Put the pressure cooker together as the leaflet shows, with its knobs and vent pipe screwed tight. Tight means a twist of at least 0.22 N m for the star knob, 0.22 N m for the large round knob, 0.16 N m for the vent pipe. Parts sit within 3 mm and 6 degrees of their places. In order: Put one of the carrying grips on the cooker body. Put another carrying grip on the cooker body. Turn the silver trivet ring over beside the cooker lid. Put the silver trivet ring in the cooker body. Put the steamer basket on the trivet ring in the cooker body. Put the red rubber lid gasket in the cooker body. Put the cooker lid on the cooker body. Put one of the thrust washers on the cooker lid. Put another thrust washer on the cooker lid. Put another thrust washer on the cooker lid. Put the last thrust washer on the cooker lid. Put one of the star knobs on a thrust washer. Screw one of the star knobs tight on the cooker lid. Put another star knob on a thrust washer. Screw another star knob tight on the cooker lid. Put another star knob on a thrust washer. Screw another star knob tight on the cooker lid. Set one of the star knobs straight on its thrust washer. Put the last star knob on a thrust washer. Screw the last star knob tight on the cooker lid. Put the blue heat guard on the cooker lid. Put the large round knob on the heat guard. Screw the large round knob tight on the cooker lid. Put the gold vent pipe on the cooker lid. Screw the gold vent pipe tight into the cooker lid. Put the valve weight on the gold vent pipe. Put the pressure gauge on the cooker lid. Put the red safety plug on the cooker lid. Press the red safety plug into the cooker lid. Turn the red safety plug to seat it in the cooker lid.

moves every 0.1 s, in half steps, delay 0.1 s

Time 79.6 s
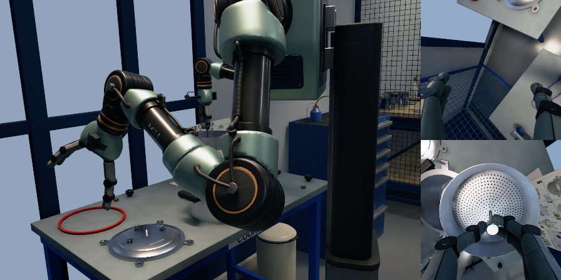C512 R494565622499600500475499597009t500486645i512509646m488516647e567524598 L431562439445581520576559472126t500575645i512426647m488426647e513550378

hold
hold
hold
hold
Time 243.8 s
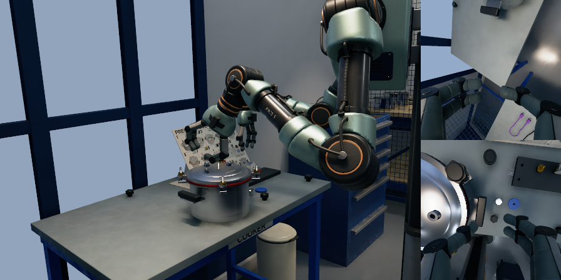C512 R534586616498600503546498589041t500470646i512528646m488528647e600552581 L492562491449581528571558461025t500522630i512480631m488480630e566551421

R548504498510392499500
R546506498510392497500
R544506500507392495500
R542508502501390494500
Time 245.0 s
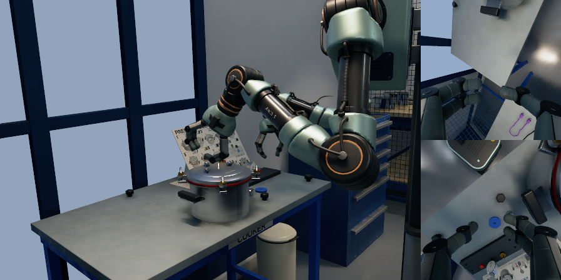C512 R558596617500600498405499468041t500470646i512528646m488528647e626558583 L492562491449581528571559461025t500522630i512480631m488480630e566552421

R506544501500392500500
R498546498500390500500
R494546495500392500500
R489548489500390500500
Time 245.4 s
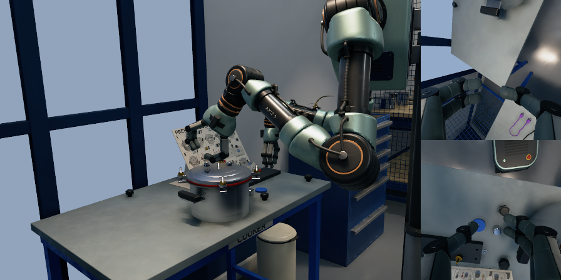C512 R558606617501600498455499410041t500470646i512528646m488528647e628559581 L492562492449581528571559461025t500522630i512480631m488480630e566552421

R477548484500390500500
R468546477500400502500
R462544473500414502500
R470542477502436502500
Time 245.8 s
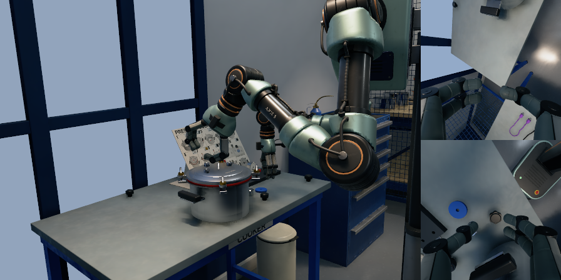C512 R552616613502600499529499404041t500470646i512528646m488528647e623559576 L492562491449581528571559461025t500522630i512480631m488480630e566552421

R485536489502468500500
R498524496500488500500
R502510498
hold
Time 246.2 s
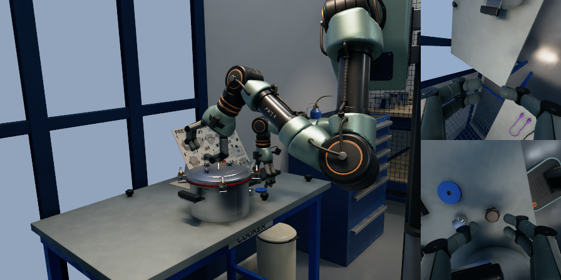C512 R548623611502600500549499413041t500470646i512528646m488528647e619559573 L492562491449581528571559461025t500522630i512480631m488480630e566552421

hold
hold
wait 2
R500500500
hold
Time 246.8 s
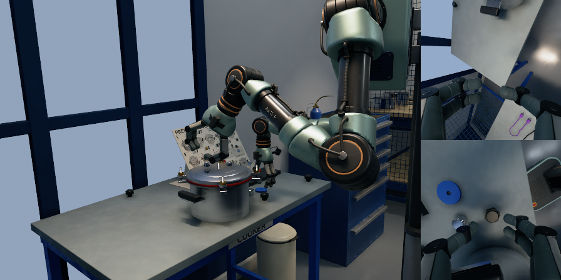C512 R548623611502600500549499413041t500470646i512528646m488528647e619559573 L492562491449581528571559461025t500522630i512480631m488480630e566552421

hold
R502498500
hold
R502500500
R502514498
R502530496
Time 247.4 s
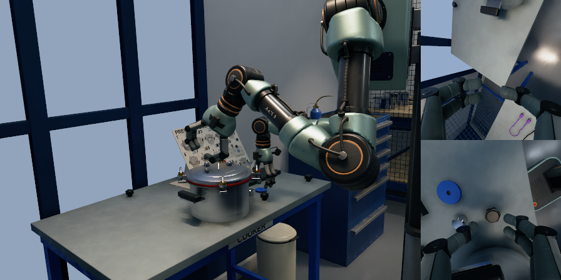C512 R548623611502600500549499413041t500470646i512528646m488528647e619559573 L492562491449581528571559461025t500522630i512480631m488480630e566552421

R502542496
R502546498502500502500
R502538500
R504526500
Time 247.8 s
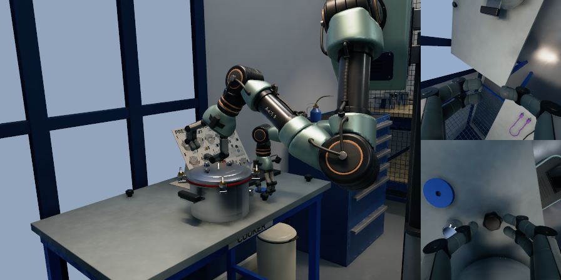C512 R548633610501600500549499413041t500470646i512528646m488528647e618559573 L492562491449581528571559461025t500522630i512480631m488480630e566552421

R502510500
R502502500500500500500
R502498500
hold
Rt500505500i500496500m500496500
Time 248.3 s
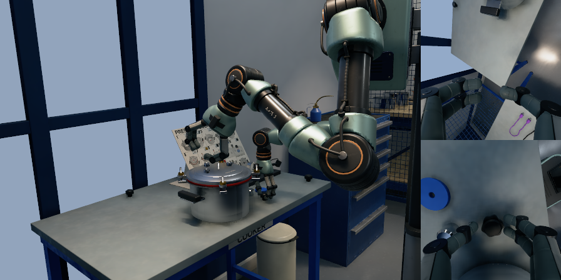C512 R548635610501600500549499413041t500470646i512528646m488528647e618559573 L492562491449581528571559461025t500522630i512480631m488480630e566552421

Rt500512500i500488500m500488500
hold
Rt500504499i500497499m500496499
Rt500509496i500494497m500494497
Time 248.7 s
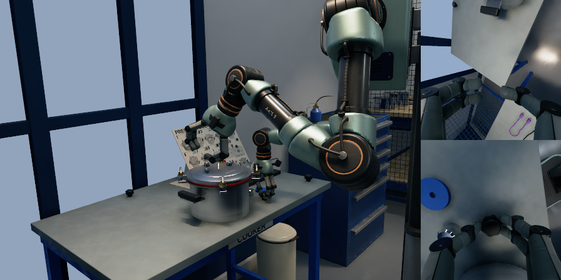C512 R548635610501600500549499413028t500477647i512522647m488522648e618559573 L492562491449581528571559461025t500522630i512480631m488480630e566552421

Rt500516493i500490496m500490496
R502496500i500489496m500489496
R502484500t500516494i500487496m500487496
R502470500
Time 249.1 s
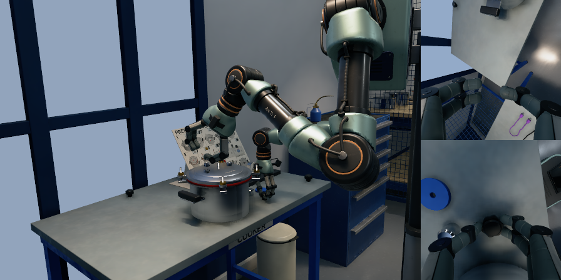C512 R548635610501600500549499413026t500479645i512522646m488522646e618559573 L492562491449581528571559461025t500522630i512480631m488480630e566552421

R502448500500498500500
R504430498
R500410500500496500500
R494392501500492500500
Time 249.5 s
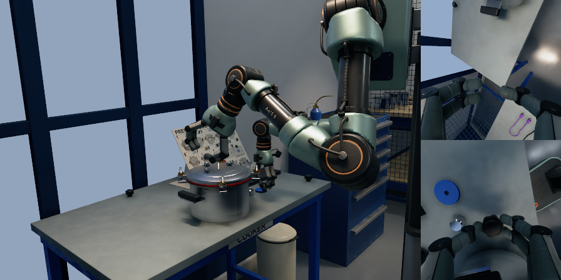C512 R548623610501600500550500413026t500479645i512522646m488522646e619559573 L492562491449581528571559461025t500522630i512480631m488480630e566552421

R480386502500488500500
R468388499500486500500
R452400498498486498500
R436408500498486498500
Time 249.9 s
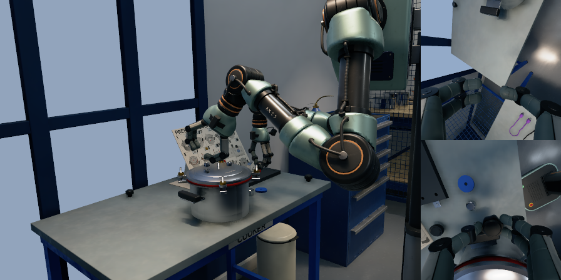C512 R543600610501600501557500418026t500479645i512522646m488522646e615558573 L492562491449581528571559461025t500522630i512480631m488480630e566552421

R418418501500486500500
R412430500500486500500
R404438497500488500500
R404446497500490500500
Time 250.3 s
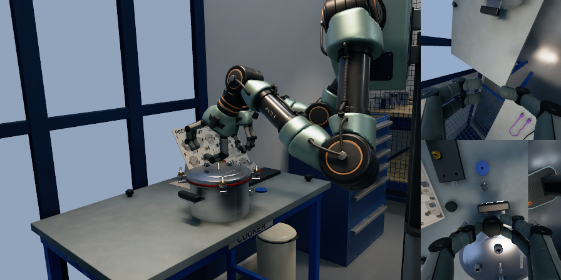C512 R525584610502600500566499424026t500479645i512522646m488522646e596551575 L492562491449581528571559461025t500522630i512480631m488480630e566552421

R414454498500492500500
R432462500500494502500
R452472500
R468480501502498502500
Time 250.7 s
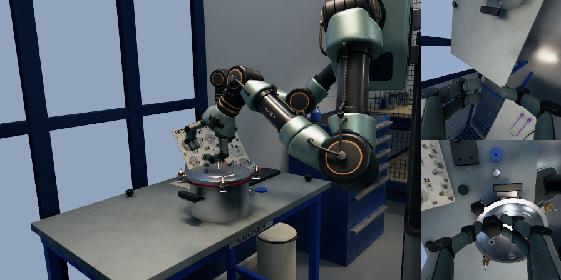C512 R508575610502600500569499428026t500479645i512522646m488522646e580539578 L491562491449581528571559461025t500522630i512480631m488480630e566551421

R484488501
hold
hold
hold
hold
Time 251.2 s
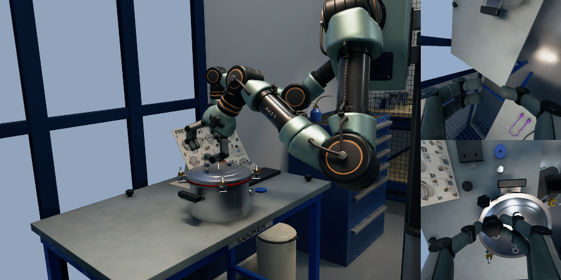C512 R504573610501600501570500428026t500479645i512522646m488522646e576535579 L492562491449581528571559461025t500522630i512480631m488480630e566551421

hold
R504498500
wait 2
B497502504
B487508515
B474516529
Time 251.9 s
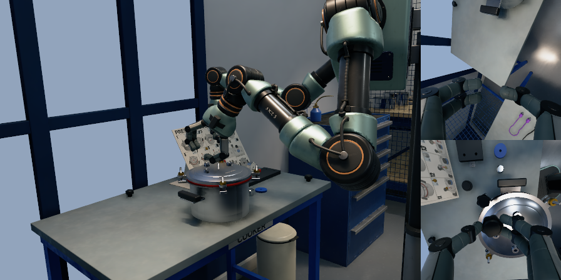C512 R504574609501600501570499429026t500479645i512522646m488522646e576535578 L492562490449581528572558462025t500522630i512480631m488480630e567551420

B462523543
B453527552
B449528556
B450528555
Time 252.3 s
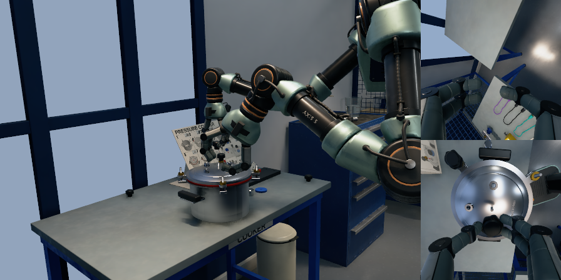C512 R502573576501600501579500439026t500479645i512522646m488522646e577536558 L505562457445581521576558471025t500522630i512480631m488480630e585551400

B458524548
B468518537
B480511524
R495506514
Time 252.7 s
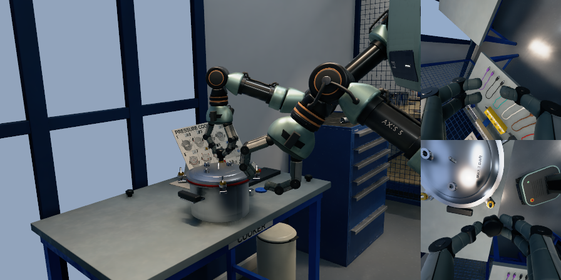C512 R505573543501600502586500449026t500479645i512522646m488522646e581535535 L524562425443581514579559482025t500522630i512480631m488480630e612552380

R495504508498500500500
hold
hold
hold
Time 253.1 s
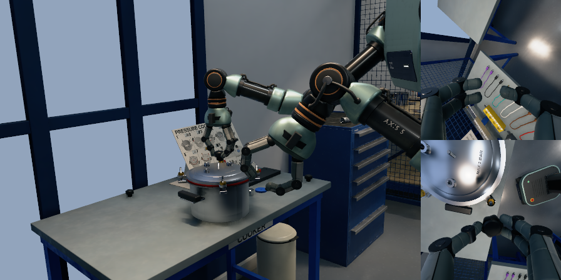C512 R503574544501600501587499450026t500479645i512522646m488522646e581535533 L523562426443581513579558482025t500522630i512480631m488480630e614552378

hold
hold
hold
hold
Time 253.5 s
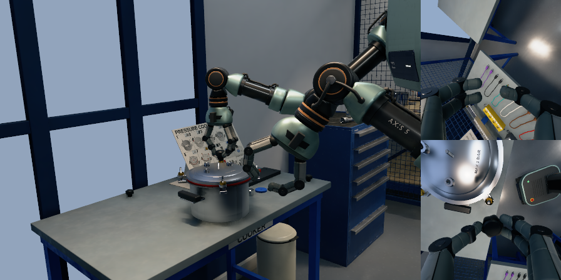C512 R504573543501600501587500450026t500479645i512522646m488522646e582535532 L524562425443581513579559482025t500522630i512480631m488480630e615551377

R498514502
R498528498
R500538496500498500500
R500540496
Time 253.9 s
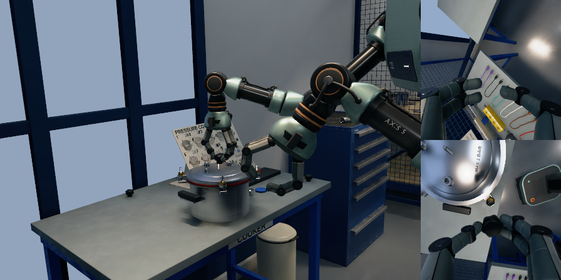C512 R503578543501600501587499450026t500479645i512522646m488522646e582536532 L523562425443581513579558482025t500522630i512480631m488480630e614551377

R502534498
R502524500
hold
hold
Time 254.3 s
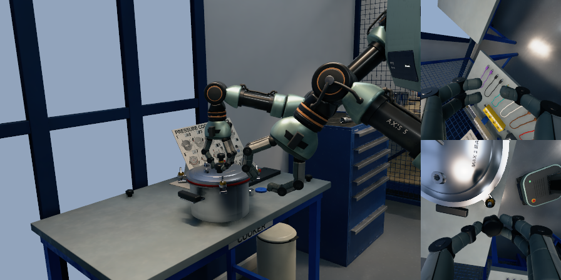C512 R503584542501600501587499451026t500479645i512522646m488522646e582536532 L524562425443581513579559482025t500522630i512480631m488480630e615551377

hold
R504498500
R504500502
R509504517 L504498500
R515508529498500500500
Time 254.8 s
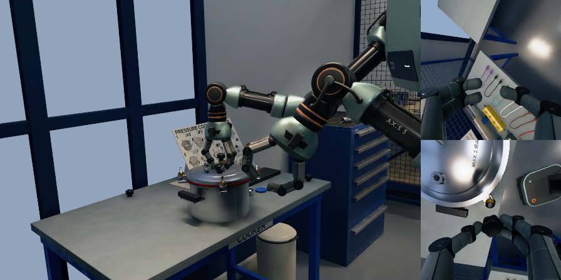C512 R503585542501600501587499451026t500479645i512522646m488522646e583537532 L524562425443581513579559482025t500522630i512480631m488480630e614551377

R517514530
R514518521
R507514511
R504508502
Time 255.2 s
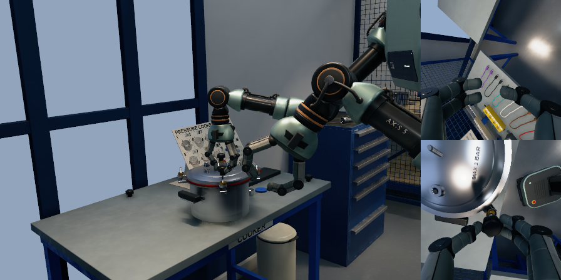C512 R506588548501600500587499451026t500479645i512522646m488522646e585539536 L524562425443581513579559482025t500522630i512480631m488480630e615551377

R502508500
R502510500
R502510500
R504512500
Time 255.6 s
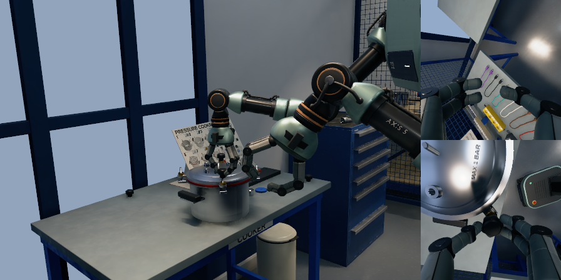C512 R505590548501600500587499451026t500479645i512522646m488522646e585539536 L524562425443581513579559482025t500522630i512480631m488480630e615551377

R504516500
R504514500
R504508502
hold
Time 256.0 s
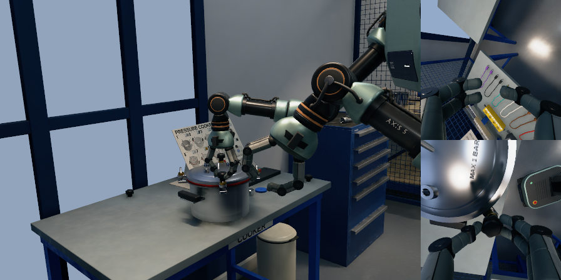C512 R505593548501600500587499451026t500478645i512522646m488522646e585539536 L524562425443581513579559482025t500522630i512480631m488480630e615551377

hold
hold
R504504500500514500500t500514495i500489497
R506502501500532500500t500512496i500490497m500489496
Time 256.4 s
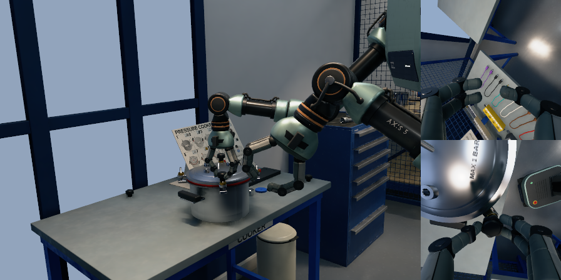C512 R505593548501600500587499450026t500478645i512522646m488522646e585539536 L524562425443581513579559482025t500522630i512480631m488480630e615551377

R506502501500566500500t500511497i500491498m500490497
R506502501500598500500t500511497
R506502503500616500500t500511497i500492498m500491498
R506502503500620498500t500510497i500493498m500492498
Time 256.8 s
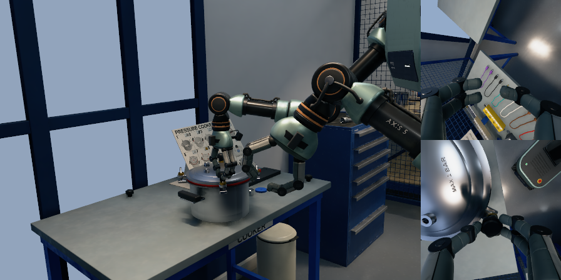C512 R506593548501600500548499413027t500477645i512521646m488521646e586539536 L524562425443581513579559482025t500522630i512480631m488480630e615551377

R506500501500620498500
R506500501500622500500
R506502501500622500500
R506500501500618500500
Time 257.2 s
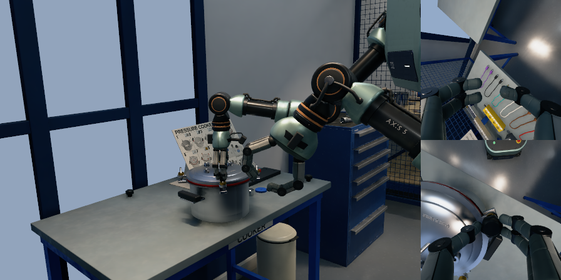C512 R507593549500600499465499406027t500477645i512521646m488522646e586540536 L524562425443581513579559482025t500522630i512480631m488480630e615551377

R506500499500618500500m500492498
R506500499500620500500
R504500498500620500500i500493498
R504500498500618500500
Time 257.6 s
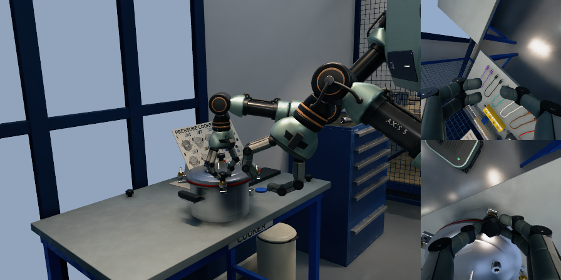C512 R508593549500600499406499466027t500478645i512522646m488522646e586540535 L524562425443581513579559482025t500522630i512480631m488480630e615551377

R504500498500616500500
R504500498498618500500
R502500498498618500500
R502500498500620500500
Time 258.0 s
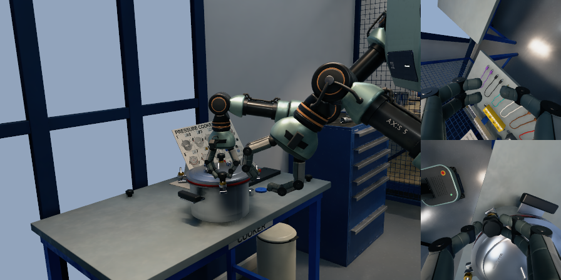C512 R508593548499600499412499548027t500478645i512522646m488522646e586540535 L524562425443581513579559482025t500522630i512480631m488480630e615551377

R502500498500620500500
R502500498500618500500
R500500500500620500500
R500500500500616500500
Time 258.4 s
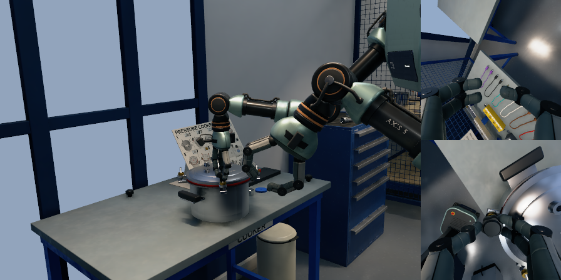C512 R508593547499600501479499598027t500478645i512522646m488522646e586539535 L524562425443581513579559482025t500522630i512480631m488480630e615551377

R500500500500620500500
R500500502500620502500
R500500502500618502500
R502498502500620500500
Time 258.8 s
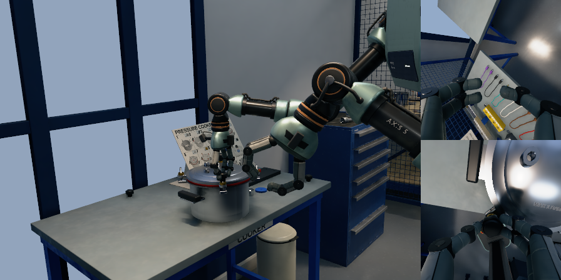C512 R507593546499600501560499580027t500478645i512522646m488522646e585539535 L524562425443581513579559482025t500522630i512480631m488480630e615551377

R502498502500618500500
R502498502500612500500
R502498502500570500500
hold
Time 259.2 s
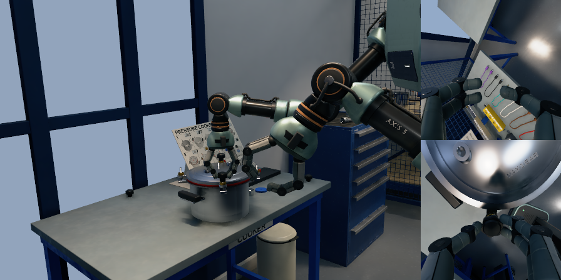C512 R506593547501600501599499512027t500478645i512522646m488522646e585539536 L524562425443581513579559482025t500522630i512480631m488480630e615551377

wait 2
Rt500505499i500496499m500496499
R502498502500498500500t500499500i500499500m500499500
R502498502500496500500t500498500i500501500m500501500
R502498500500486500500t500497500i500503500m500503500
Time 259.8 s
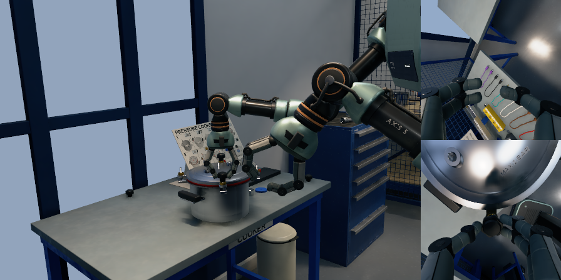C512 R506593547501600501600499508028t500477646i512522646m488522647e585539536 L524562425443581513579559482025t500522630i512480631m488480630e615551377

R502498500500448502500t500497500i500504500m500504500
R504498500500408502500t500495500i500505500m500505500
R506498501500386500500
R506498499500384500500i500502500
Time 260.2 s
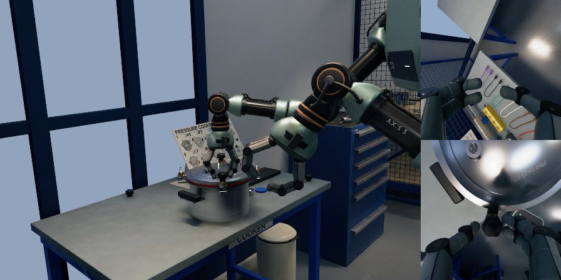C512 R506593547500600501591500542036t500473646i512526646m488526647e585539536 L524562425443581513579559482025t500522630i512480631m488480630e615551377

R504498498500382500500
R504500498500384500500
R504498498500382500500
R504498498500382500500
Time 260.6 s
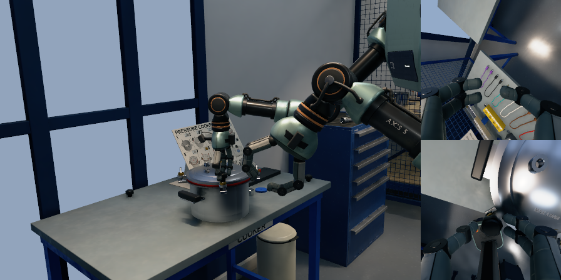C512 R507593547499600501528499596041t500470646i512528646m488529647e585539535 L524562425443581513579559482025t500522630i512480631m488480630e615551377

R504498500500382500500
R504498502500384500500
R504498502500384500500
R504496502500382500500
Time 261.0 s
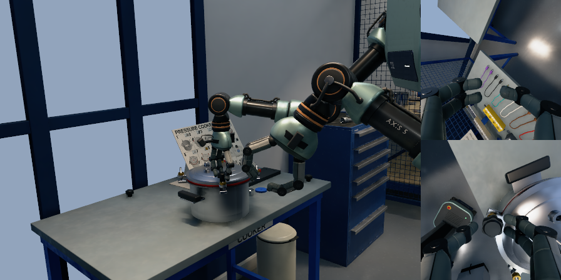C512 R508593547499600500447499585041t500470646i512528646m488529647e586539535 L524562425443581513579559482025t500522630i512480631m488480630e615551377

R504496502500382500500
R504498502500384500500
R504498502500382500500
R502498502498382500500
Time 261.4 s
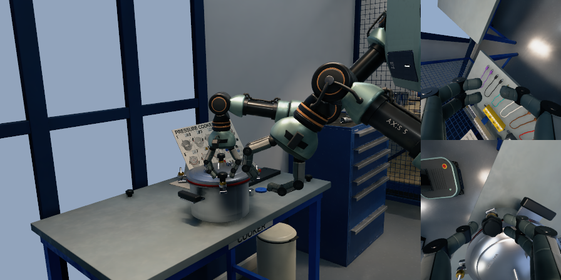C512 R508593548499600500401499516041t500470646i512528646m488529647e586540535 L524562425443581513579559482025t500522630i512480631m488480630e615551377

R502498502500382500500
R502498504500382500500
R502498502500382500500
R502498502500382500500
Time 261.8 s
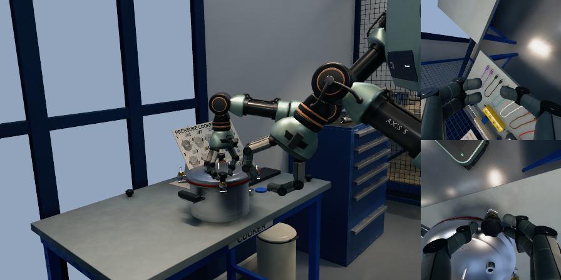C512 R507593549500600499423499436041t500470646i512528646m488529647e586540535 L524562425443581513579559482025t500522630i512480631m488480630e615551377

R502498500500384500500
R502498502500380500500
R500498502500380500500
R500498500500384500500
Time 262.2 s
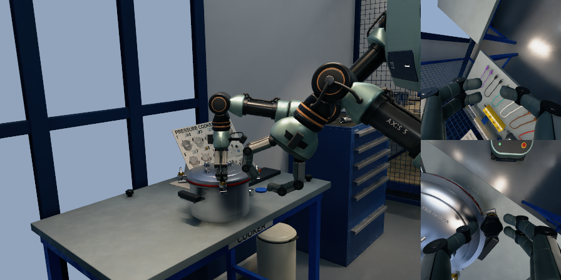C512 R506593549501600499498499400041t500470646i512528646m488529647e586540536 L524562425443581513579559482025t500522630i512480631m488480630e615551377

R500498498500384500500
R502498498500390500500
R502498498500428500500
hold
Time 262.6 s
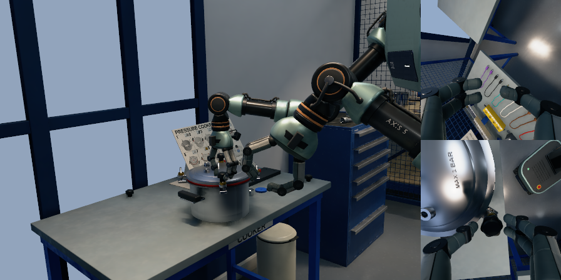C512 R506593548502600500573499431041t500470646i512528646m488529647e585539536 L524562425443581513579559482025t500522630i512480631m488480630e615551377

hold
hold
Rt500505500i500495500m500495500
R502498502500502502500
R502498502500506502500t500505500m500495500
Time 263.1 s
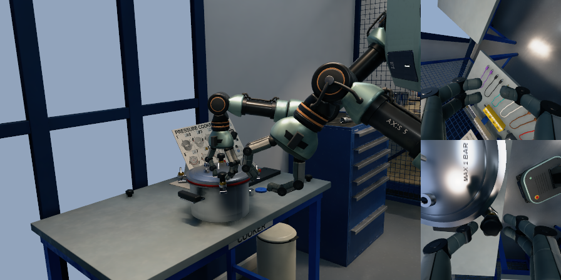C512 R506593548502600501580499440039t500471646i512527646m488528647e585539536 L524562425443581513579559482025t500522630i512480631m488480630e615551377

R504498502500514500500t500505500i500496500m500495500
R504498502500552500500t500505500i500500501m500495500
R504498502500592500500t500501500m500499500
R504498500500612500500t500505498i500497499m500497499
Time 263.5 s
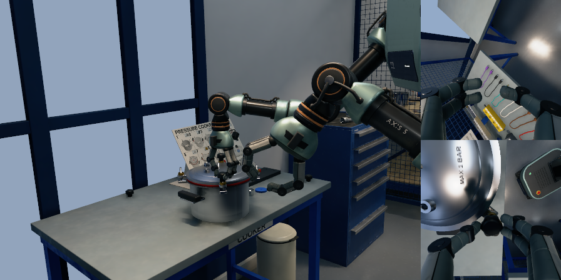C512 R505593548501600500568499427030t500476646i512524647m488523647e585539536 L524562425443581513579559482025t500522630i512480631m488480630e615551377

R504498500500618500500t500508497i500494498m500494498
R504498500500618500500t500510496i500492497m500491497
R504498500500618500500t500510497
R504498498500620500500
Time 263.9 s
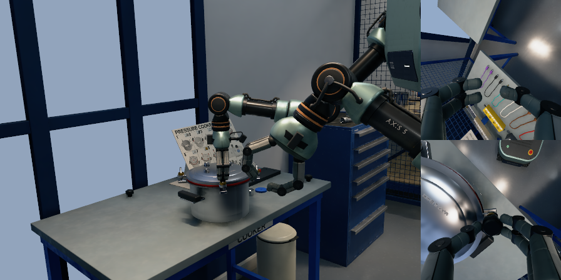C512 R506593549501600500494500400028t500478645i512523646m488522647e586539536 L524562425443581513579559482025t500522630i512480631m488480630e615551377

R504496498500618500500m500492498
R504496498500618502500i500494499
R502498498500618502500
R502498498500620500500
